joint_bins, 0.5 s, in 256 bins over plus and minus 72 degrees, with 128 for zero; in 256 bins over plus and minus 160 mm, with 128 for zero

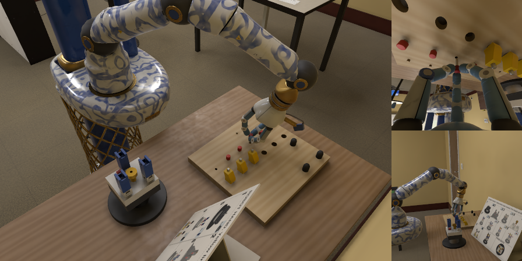R joints -16 56 16 68 -13 80 126, 509 205 62, -33 -17 -93, -3 -98 19, 8, tips 0 -12 146, 12 7 146, -9 6 145. Torso joints 571. Base. Camera 873 -322 704, -54 45 -71, 66 75 -2

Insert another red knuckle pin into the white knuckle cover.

128 127 128 128 128 129 128 0 128 128 128 128 128 128 128 128 128 128 128 128 128
